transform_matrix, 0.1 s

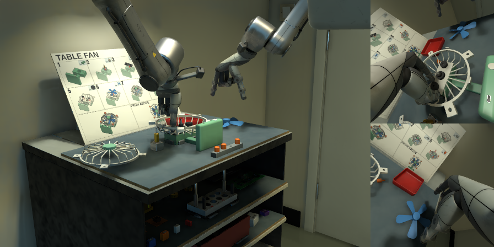R 664 -261 113, 0 0 -100, 99 13 0, 74, tips 9 -10 133, 17 112 134, 6 47 80, -11 43 71. L 622 4 62, 0 0 -100, -81 58 0, 14, tips 15 -29 134, 17 -71 135, 7 -47 79, -11 -43 71. Camera -245 675 346, 75 -62 -25, -64 -77 -2
right matrix: -0.129 0.992 0.000 0.664 0.992 0.129 0.003 -0.261 0.003 0.000 -1.000 0.113; gripper: 0.074; thumb: 0.009 -0.010 0.133; index: 0.017 0.112 0.134; middle: 0.006 0.047 0.080; ring: -0.011 0.043 0.071
left matrix: -0.583 -0.813 -0.001 0.622 -0.813 0.583 -0.002 0.004 0.002 -0.001 -1.000 0.062; gripper: 0.014; thumb: 0.015 -0.029 0.134; index: 0.017 -0.071 0.135; middle: 0.007 -0.047 0.079; ring: -0.011 -0.043 0.071

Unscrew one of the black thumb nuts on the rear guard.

right matrix: -0.129 0.992 -0.001 0.664 0.992 0.129 0.002 -0.261 0.002 0.000 -1.000 0.113; ring: -0.011 0.044 0.071
left matrix: -0.582 -0.813 -0.001 0.622 -0.813 0.582 -0.003 0.004 0.003 -0.001 -1.000 0.062; gripper: 0.013; thumb: 0.015 -0.030 0.134; middle: 0.006 -0.047 0.080
